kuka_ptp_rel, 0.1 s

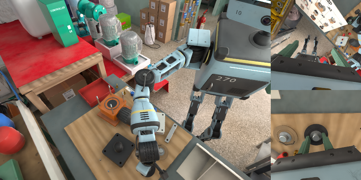R joints 104 43 -94 66 89 -80 -50, 600 -370 33, 0 0 -100, 95 -30 0, 38. L joints 150 0 -81 59 121 -115 69, 431 -20 479, 0 0 -100, 0 -100 0, 110. Torso joints 447. Base. Camera 782 -348 772, -64 -22 -74, -28 96 -3

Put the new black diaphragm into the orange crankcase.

R: GRIP(0.4)
